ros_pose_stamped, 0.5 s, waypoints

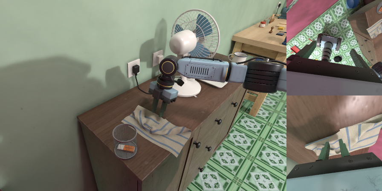R 555 -548 846, 17 15 -97, -70 72 -1, 30. L 420 -31 1201, 0 0 -100, 0 -100 0, 110. Camera 626 23 1337, -1 -81 -58, -100 0 2
right_pose: {position: {x: 0.5548, y: -0.5477, z: 0.8462}, orientation: {x: -0.374, y: 0.921, z: 0.039, w: 0.106}}
right_gripper: {position: 0.0304}
left_pose: {position: {x: 0.4205, y: -0.0314, z: 1.2011}, orientation: {x: 1.000, y: 0.001, z: 0.001, w: 0.000}}
left_gripper: {position: 0.1100}

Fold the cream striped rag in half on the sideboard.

right_pose: {position: {x: 0.5552, y: -0.5483, z: 0.8152}, orientation: {x: -0.382, y: 0.917, z: 0.040, w: 0.105}}
left_pose: {position: {x: 0.4209, y: -0.0314, z: 1.2010}, orientation: {x: 1.000, y: 0.001, z: 0.001, w: 0.000}}
